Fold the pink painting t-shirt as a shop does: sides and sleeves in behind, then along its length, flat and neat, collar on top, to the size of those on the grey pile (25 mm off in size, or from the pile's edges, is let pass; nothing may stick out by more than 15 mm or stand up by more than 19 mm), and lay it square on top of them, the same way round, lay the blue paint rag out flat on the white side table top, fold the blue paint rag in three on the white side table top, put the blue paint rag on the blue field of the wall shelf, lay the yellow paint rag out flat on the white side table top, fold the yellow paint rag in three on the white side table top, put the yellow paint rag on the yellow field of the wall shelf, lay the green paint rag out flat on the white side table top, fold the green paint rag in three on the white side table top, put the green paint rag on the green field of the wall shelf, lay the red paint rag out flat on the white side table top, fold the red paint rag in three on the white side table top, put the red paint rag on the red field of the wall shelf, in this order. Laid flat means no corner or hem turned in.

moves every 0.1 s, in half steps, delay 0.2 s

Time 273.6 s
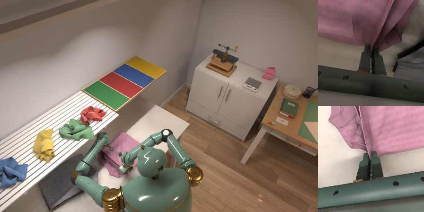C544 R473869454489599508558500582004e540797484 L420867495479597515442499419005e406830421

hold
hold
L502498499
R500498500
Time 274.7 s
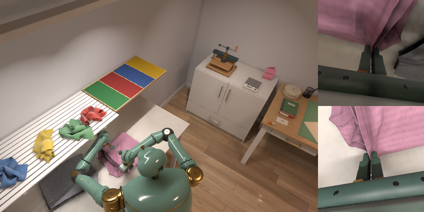C544 R474866455488599509558500582004e541794485 L421865496478596515441500419005e406829422

R514472519504502507500 L510472515517500523500
R514472519504500507500 L510470515517500523500
R514472519504500507500 L510470515515500521500
R515470517506500506500 L511474514515500521500
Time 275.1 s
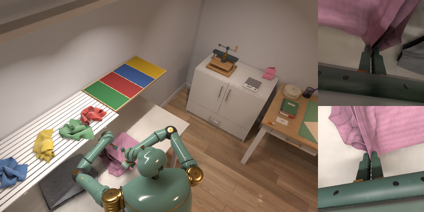C544 R477861459484598511558500581004e547791487 L423860499465590525441500419005e407828424

R513476513505500504500 L509478511513500518500
R507486507502500503500 L507482507509500511500
R502492503 L502490503504500507500
hold
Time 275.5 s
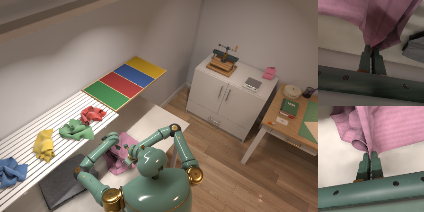C544 R480855463479597515558500581004e553787489 L425854502451580535441500419005e409826427

R502498499
hold
hold
hold
hold
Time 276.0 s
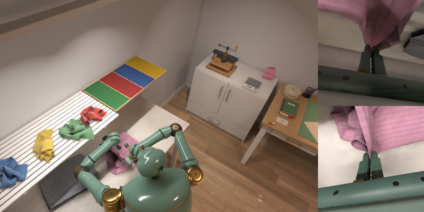C544 R480854463478596515558500581004e554786489 L425853502450579536441500419005e409826427

hold
B501499500
B502497500
B503495500
B505493500
B507490500
B509488500
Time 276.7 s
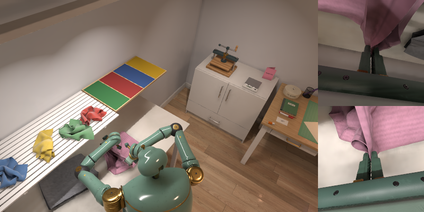C544 R481854464479596515558500581004e555786490 L426853503450579536441500419005e410826428

B510486500
B511484500
B512483500
B513481500
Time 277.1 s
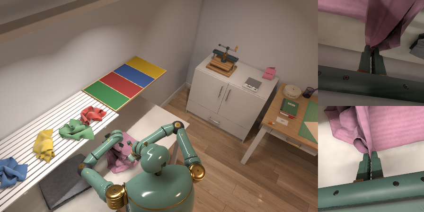C544 R485854470479596515558500581004e560786497 L430853509450579536441500419005e415826435

B515479500
B516477500
R500500500 B517476500
B518474500
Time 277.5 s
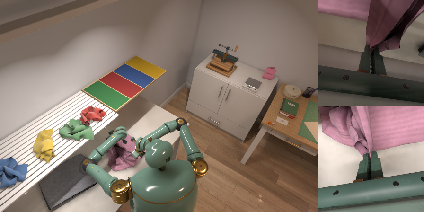C544 R490854478479596515558500581004e564786503 L436853517450579536441500419005e420826441

B519473500
B520472500
B520471500
B521470500
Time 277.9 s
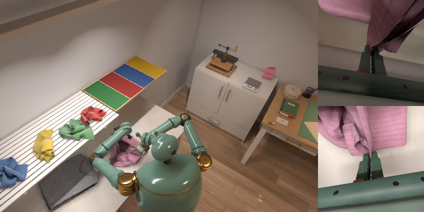C544 R499854490478596515558500581004e574787517 L445853529450579536441499419005e430826456

B522470500
B523469500
B522469500
B522468500
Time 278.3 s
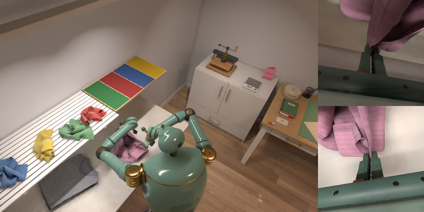C544 R509854504478596515558500581004e584787531 L454853543450579536441499419005e439826469

B522468500
B523467500
B522468500
B522469500
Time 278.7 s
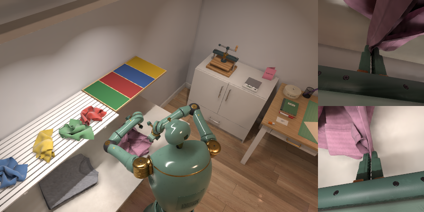C544 R519854518478596515558500581004e594787545 L464853557450579536441499419005e449826483

L502498499 B522470500
B521470500
B521470500
B521471500
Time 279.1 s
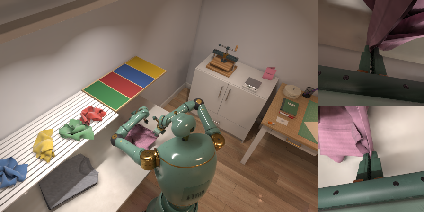C544 R528854531478596515558500581004e603787558 L474853570450579536441499419005e459826497

B519473500
B519473500
B517475500
B516477500
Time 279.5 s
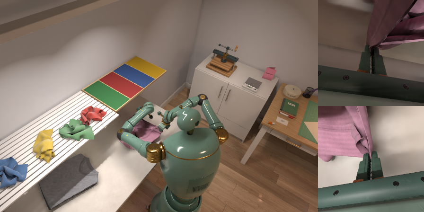C544 R536854542478596515558500581004e610787568 L482853582450579536441499419005e465826506

B515479500
B515480500
B513482500
B512483500
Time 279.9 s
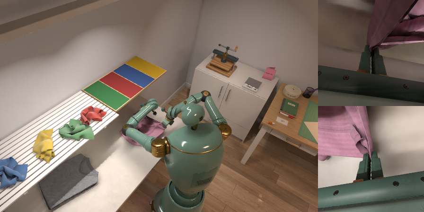C544 R544854554478596515558500581004e619787580 L490853593450579536441499419005e474826519

B510485500
B509487500
B507490500
B506492500
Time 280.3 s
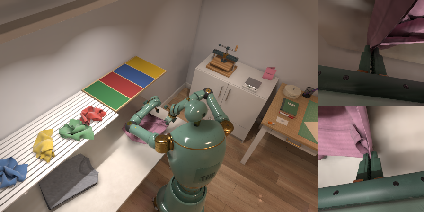C544 R549854561478596515558500581004e623787587 L495853600450579536441499419005e479826525

B504494500
B503496500
hold
hold
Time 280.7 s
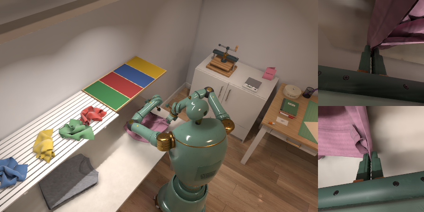C544 R551854564478596515558500581004e625787589 L497853603450579536441499419005e481826528

hold
hold
hold
hold
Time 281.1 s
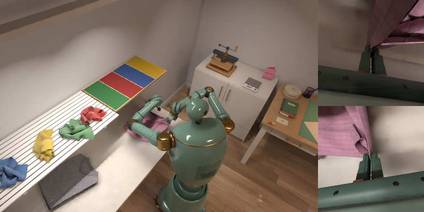C544 R552854564478596515558500581004e625787590 L497853603450579536441499419005e481826528

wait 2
R506490499 L505490497501500502500
R512480497 L510480496502500503500
R518466496 L518466496503500505500
R523458495 L523456495506500506500
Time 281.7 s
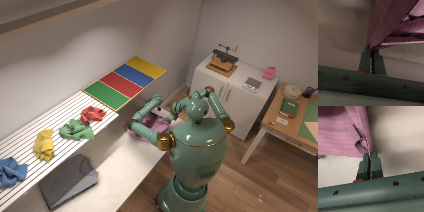C544 R552853564478596515558500581004e626786590 L498852603449578536441499419005e481826528

R526452493 L526452496505500508500e503456517
R526452493 L526450493505500508500e502440518
R526452493 L526450493504500507500e502432515
R526454493501500497500 L526452493504500507500e506430513
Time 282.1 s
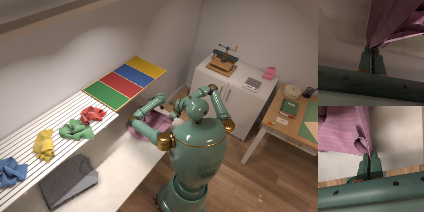C544 R557844563478596515558500581004e631780589 L503843602445574539441499419005e482820531

R525454494506500494500 L526452493e507428512
R526456493508502490500 L525454491
R526454493510502489500 L525452494e514436508
R526452493513502490500 L527452495
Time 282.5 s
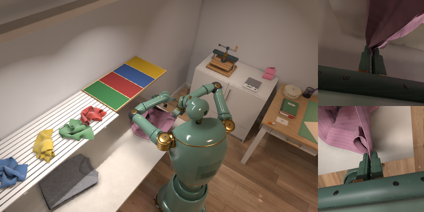C544 R564833562482597519558495581004e636769586 L509832601442571541441499419005e483802535

R528452492513502490500 L529452494e520434506
R529454494511502488500 L530454495
R528454496511504488500 L530452495
R527452495511504488500 L529452494
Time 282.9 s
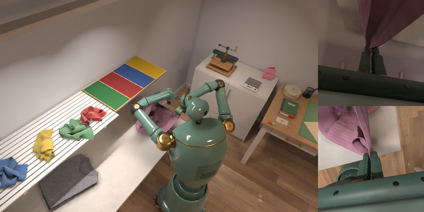C544 R570823561490596527558484579004e638758579 L515822600442571541441499419005e487788536

R527452495511502488500 L529454494
R528454496513502490500 L527454495
R527454497511502491500 L527452497
R526456496510502489500 L527454495e529448494
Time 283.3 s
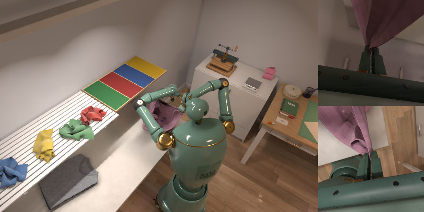C544 R575814560497594535558474577004e640751573 L521813599442571541441499419005e491780536

R521464496509502492500e505478478 L523464495
R514474496507502493500 L515474498
R508488497e498496497 L506486499
R502496499502500499500
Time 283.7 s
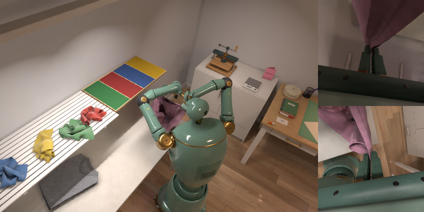C544 R580804559504591541557464574004e643743566 L526804598442571541441499419005e498770535

hold
hold
hold
hold
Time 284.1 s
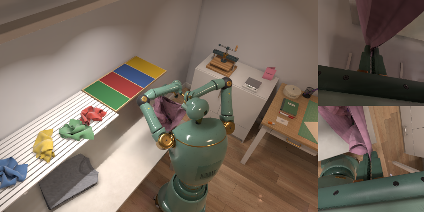C544 R580804559504591542557463573004e643743566 L526803598443571541441499419005e498769535

hold
hold
hold
hold
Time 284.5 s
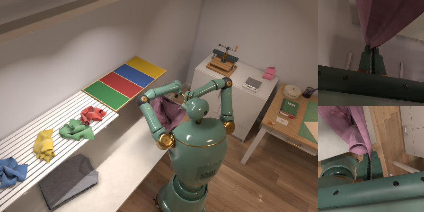C544 R580804559504591542557463573004e643743566 L526803598443571541441499419005e498769535

hold
hold
hold
hold
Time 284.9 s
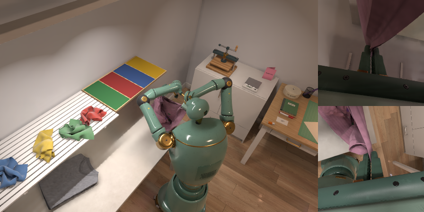C544 R580804559504591542557463573004e643743566 L526803598443571541441499419005e498769535

hold
hold
hold
hold
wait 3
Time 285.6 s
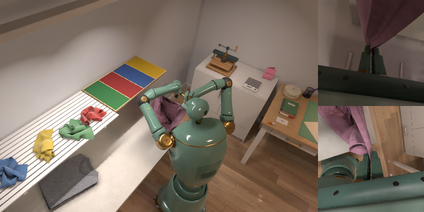C544 R580804559504591542557463573004e643743566 L526803598443571541441499419005e498769535

hold
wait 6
R504506500 L511504495
R507514500e506500499 L522512491502498499514
R514522503 L532518487502498499504
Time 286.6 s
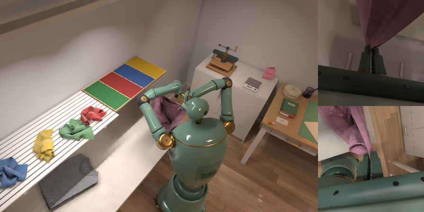C544 R580804559504591542557463573004e643743566 L526803598443571541441499419005e498769535

R518522506 L535518485500500500525
R522516505 L523508488
R525510503 L502496492500500500540
R526514505 L474488488497500495523
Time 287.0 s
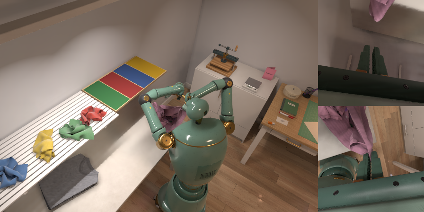C544 R583809560504591542557463573004e646745568 L533807596442571541441499419034e502767537

R528524506 L456486483493500488529
R528532506 L448488481489500486500
R528534506 L450496480490500487506
R525534506 L457520480493500488500
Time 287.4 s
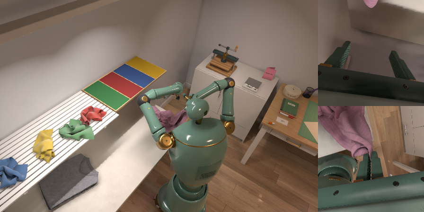C544 R589812562504591542557464573004e649746570 L528805593445574539442500419088e496768533

R519532504 L467542481494500490507
R514530503 L469556481493500493500
R515530502 L471558480493500493506e463548490
R517530504 L471558480495498492500
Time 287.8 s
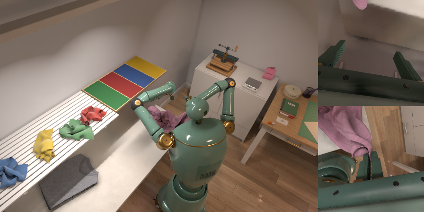C544 R594821563504591542557464573004e652750574 L518811589453581534441500419101e484775527

R517528504 L471552480495498492500
R513522502 L478540483494500494500
R507514500 L486526490
R504508500 L494514494499500498500
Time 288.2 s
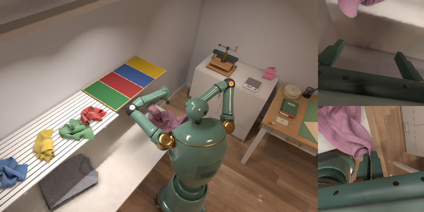C544 R597827564504591542557464574004e653753576 L512822585458585531442500419107e478783525

hold
hold
hold
hold
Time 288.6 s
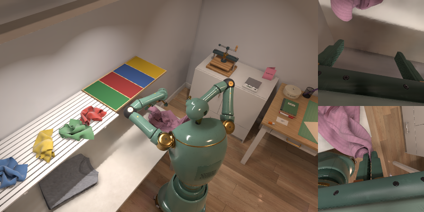C544 R598829564504591542557463573004e653754577 L510826584459586529442500419107e476786523

hold
B500500501
B500497508
B500491520
B501484535
B501479547
B501475558
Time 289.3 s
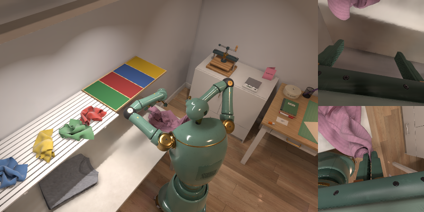C544 R596829565502591542554463576004e650754581 L508826581458586528445500416107e477786517

B502472566
B503470571
B502469573
B502469571
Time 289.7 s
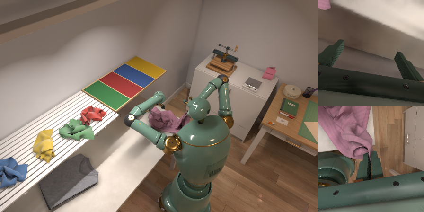C544 R591829567496591542542463583004e642754590 L501826568454586521459500409107e479786502

B502472564
B502476556
B501480546
B500485534
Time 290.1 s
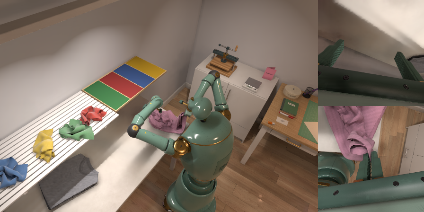C544 R583829568487591540523463590004e628754601 L494826550451586511479500402107e487786481

R502498499 B500492518
hold
hold
hold
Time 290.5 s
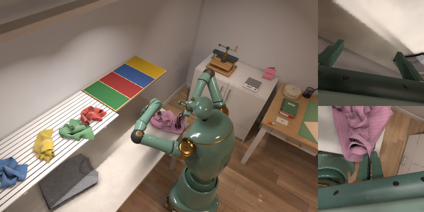C544 R579829568483591539514463592004e620754606 L493826541450586505489500401107e493786471

hold
hold
hold
hold
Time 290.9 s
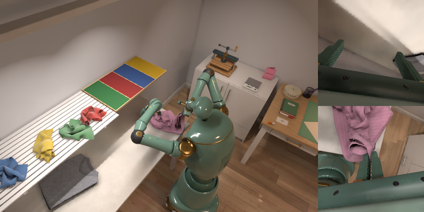C544 R579829568483591539513463592004e620754606 L493826541450586505489500401107e493786471

R497510499497504502500
R494524499493510504500
R490540504491518508500
R487554506487524510500
R487558506484526512490
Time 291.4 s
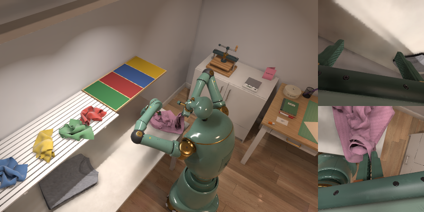C544 R578833568483591537519467592004e618756607 L493826541450586505489500401107e493786471

R488556507484526512514
R489546509487520510513
R487532510491516508523e495536522
R477508512495514508500
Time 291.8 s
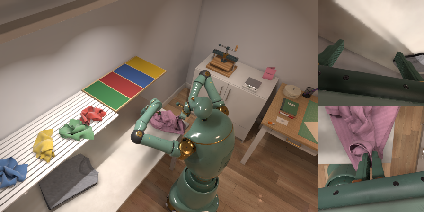C544 R575846569482594530539479589018e614765612 L493826541450586505489500401107e493786471

R465486515497514507515
R450466517496518509500
R438452518494524513507
R433450518494526513500
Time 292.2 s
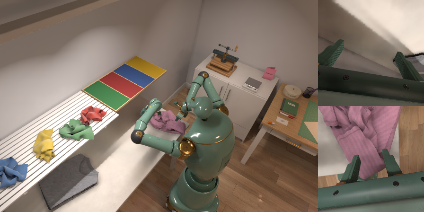C544 R568846572480594528551485585047e615766613 L493826541450586505489500401107e493786471

R431454517495526515500
R430476516496524512500
R426500518495522510500
R423520517495522510500
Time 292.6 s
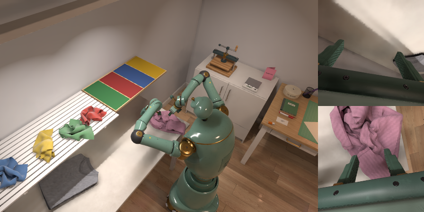C544 R555837576477593528566493575054e614764611 L493826541450586505489500401107e493786471

R423530517494520509504e454540494
R423534517494520509500
R425534519495520510500
R422532518495518510500
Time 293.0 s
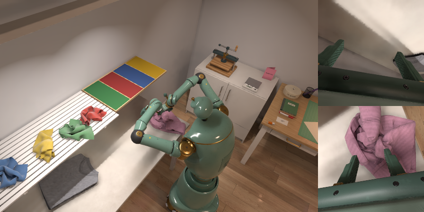C544 R538840580476593528578501563054e605769609 L493826541450586505489500401107e493786471

R425532516494518509504
R442528513495514508500
R460520508497510507497
R482510504
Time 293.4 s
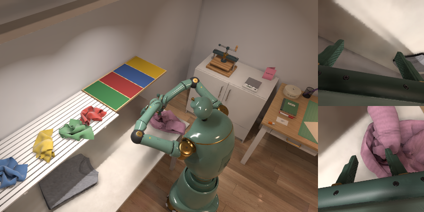C544 R520848584475593527587509549058e593780604 L493826541450586505489500401107e493786471

hold
hold
hold
R500510500498500501500
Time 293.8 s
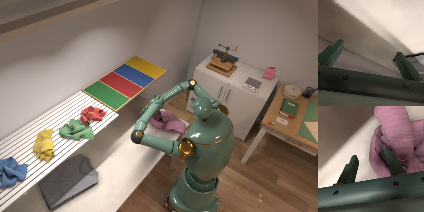C544 R516850585474593527588511546055e592781604 L493826541450586505489500401107e493786471

R498522504498500501494
R496536509
R495548510
R494548509
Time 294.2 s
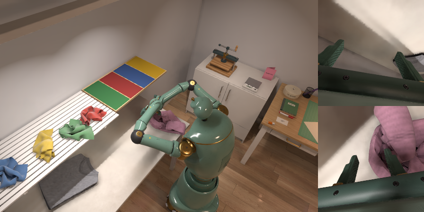C544 R515853586474593527588512546049e592784605 L493826541450586505489500401107e493786471

R494542509
R492536510
R491532508
R494524506
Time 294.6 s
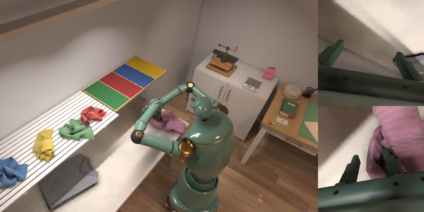C544 R514863588474593526588512546049e590790605 L493826541450586505489500401107e493786471

R498516504
hold
R500502500
hold
